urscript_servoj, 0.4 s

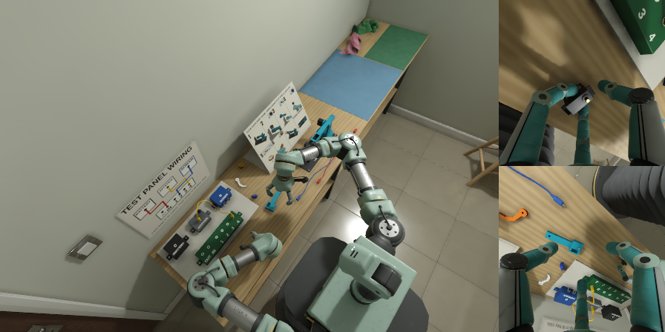R joints 87 46 -76 114 -126 120 108, 447 -199 991, -1 8 -100, -18 98 8, 82, tips 0 -49 147, 43 25 147, -42 24 147. L joints 84 17 -107 125 -157 99 71, 415 14 850, 35 -7 -93, 91 -20 36, 32, tips 0 36 146, 16 -7 147, -16 -6 147. Torso joints 356. Base. Camera 142 212 2069, 41 -34 -85, -75 -65 -10
servoj([1.5187, 0.8014, -1.3322, 1.9908, -2.1966, 2.0923, 1.8768]) # right
rq_move(109) # right
set_thumb([0.000, -0.049, 0.147]) # right
set_index([0.043, 0.025, 0.147]) # right
set_middle([-0.042, 0.024, 0.147]) # right
servoj([1.4714, 0.2977, -1.8608, 2.1851, -2.7370, 1.7277, 1.2451]) # left
rq_move(198) # left
set_thumb([0.000, 0.036, 0.146]) # left
set_index([0.016, -0.007, 0.147]) # left
set_middle([-0.016, -0.006, 0.147]) # left
set_torso([0.356])
set_base([0.000, 0.000, 0.0000])

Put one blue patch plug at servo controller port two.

servoj([1.5190, 0.8016, -1.3319, 1.9919, -2.1965, 2.0926, 1.8775]) # right
rq_move(108) # right
set_middle([-0.042, 0.025, 0.147]) # right
servoj([1.4740, 0.2808, -1.8362, 2.1157, -2.7067, 1.7285, 1.2379]) # left
rq_move(226) # left
set_thumb([0.000, 0.036, 0.147]) # left
set_index([0.001, -0.006, 0.141]) # left
set_middle([-0.005, -0.006, 0.143]) # left
